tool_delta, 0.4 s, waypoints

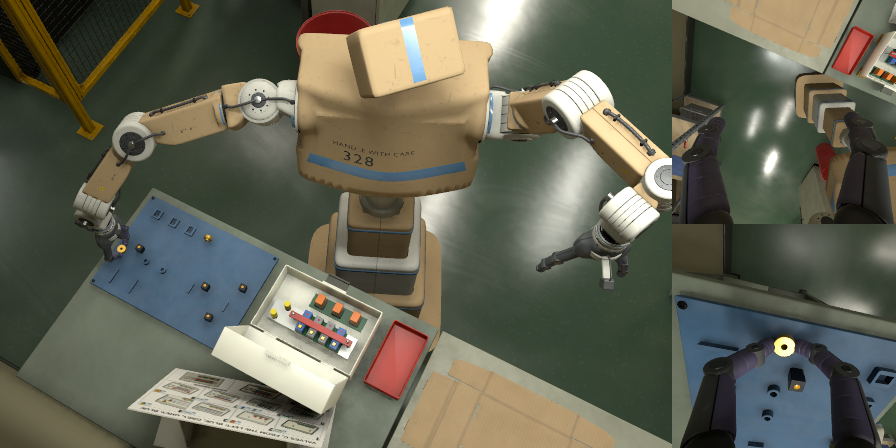R -614 1703 737, 0 100 0, 31 0 95, 17, tips 0 -17 145, 0 17 146. L 446 1201 472, 0 100 0, -100 0 8, 126, tips 0 75 146, 0 -74 147. Base. Camera 1718, -1 90 43, 100 1 0

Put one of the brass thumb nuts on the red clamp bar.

R466496468500500485485t500516493i500477490 L500500500500500500500
